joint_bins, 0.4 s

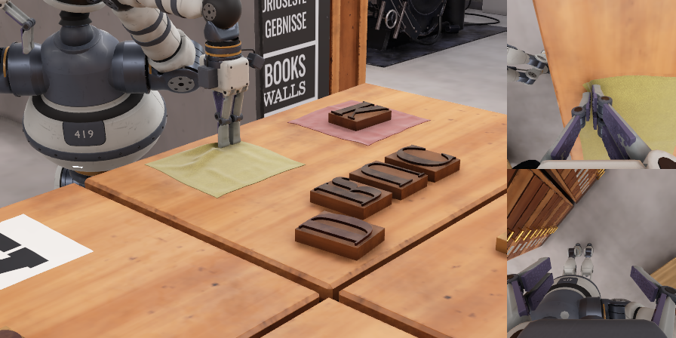R joints 162 31 95 95 -41 -112 77, 280 -115 150, 0 0 -100, 0 -100 0, 120. L joints 163 -23 -56 91 44 -83 -101, 411 326 18, 0 0 -100, 77 64 0, 2. Torso joints 384. Camera 1858 372 529, -93 0 -37, 1 100 -2

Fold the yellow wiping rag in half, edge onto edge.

128 128 128 128 128 128 128 255 128 129 127 124 127 126 129 0 128
